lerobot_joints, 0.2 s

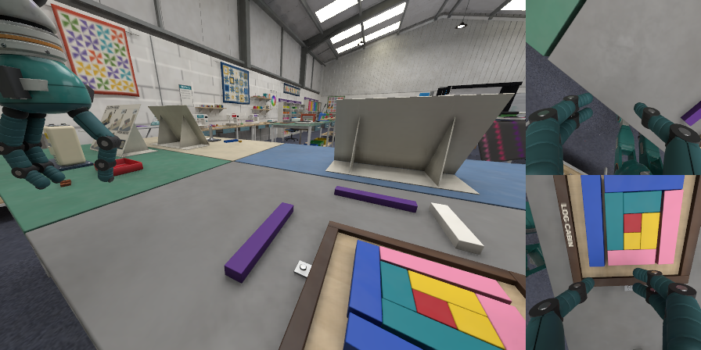R joints 98 80 -91 143 -89 72 -74, 281 -211 84, 0 1 -100, 92 -40 -1, 53, tips 0 -36 146, 12 35 147, -12 35 147. L joints 83 85 -69 113 -81 85 -28, 415 317 132, 1 0 -100, 26 -96 0, 57, tips 0 38 145, 12 -36 147, -12 -37 147. Torso joints 480. Base. Camera 201 11 217, 94 11 -33, 11 -99 0
{"right_j1.pos": 97.7, "right_j2.pos": 79.8, "right_j3.pos": -91.3, "right_j4.pos": 143.4, "right_j5.pos": -89.5, "right_j6.pos": 71.9, "right_j7.pos": -73.7, "right_grip.pos": 42, "right_thumb_x.pos": 0.0, "right_thumb_y.pos": -35.6, "right_thumb_z.pos": 145.9, "right_index_x.pos": 11.5, "right_index_y.pos": 35.0, "right_index_z.pos": 146.8, "right_middle_x.pos": -11.5, "right_middle_y.pos": 34.8, "right_middle_z.pos": 146.7, "left_j1.pos": 82.8, "left_j2.pos": 84.7, "left_j3.pos": -69.0, "left_j4.pos": 112.6, "left_j5.pos": -81.4, "left_j6.pos": 85.5, "left_j7.pos": -27.9, "left_grip.pos": 45, "left_thumb_x.pos": 0.0, "left_thumb_y.pos": 37.8, "left_thumb_z.pos": 145.4, "left_index_x.pos": 11.5, "left_index_y.pos": -36.3, "left_index_z.pos": 146.6, "left_middle_x.pos": -11.5, "left_middle_y.pos": -36.9, "left_middle_z.pos": 146.6, "t1.pos": 480.2, "forward.pos": 0.0, "left.pos": 0.0, "turn_left.pos": 0.0}

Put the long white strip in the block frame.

{"right_j1.pos": 97.4, "right_j2.pos": 81.8, "right_j3.pos": -91.3, "right_j4.pos": 143.7, "right_j5.pos": -89.3, "right_j6.pos": 72.1, "right_j7.pos": -75.5, "right_grip.pos": 43, "right_thumb_x.pos": 0.0, "right_thumb_y.pos": -35.9, "right_thumb_z.pos": 145.9, "right_index_x.pos": 11.5, "right_index_y.pos": 35.5, "right_index_z.pos": 146.9, "right_middle_x.pos": -11.5, "right_middle_y.pos": 35.4, "right_middle_z.pos": 146.8, "left_j1.pos": 82.8, "left_j2.pos": 84.7, "left_j3.pos": -69.0, "left_j4.pos": 112.7, "left_j5.pos": -81.4, "left_j6.pos": 85.5, "left_j7.pos": -27.9, "left_grip.pos": 46, "left_thumb_x.pos": 0.0, "left_thumb_y.pos": 37.6, "left_thumb_z.pos": 145.6, "left_index_x.pos": 11.5, "left_index_y.pos": -36.7, "left_index_z.pos": 146.7, "left_middle_x.pos": -11.5, "left_middle_y.pos": -37.3, "left_middle_z.pos": 146.7, "t1.pos": 480.2, "forward.pos": -0.1, "left.pos": 0.0, "turn_left.pos": 0.0}
